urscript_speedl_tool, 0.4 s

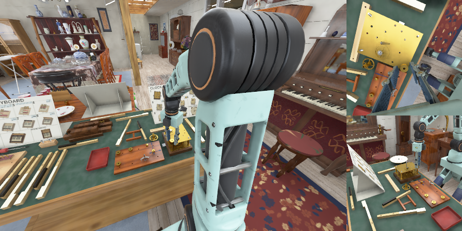R -7 480 449, 0 100 1, 83 0 -56, 39. Base. Camera 603, 0 58 81, 100 0 0

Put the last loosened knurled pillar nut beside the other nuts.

speedl(in_tool([0.000, -0.001, 0.000, 0.00, 0.01, 1.14]), a=5)
rq_move(183)
set_base([0.000, 0.000, 0.000])
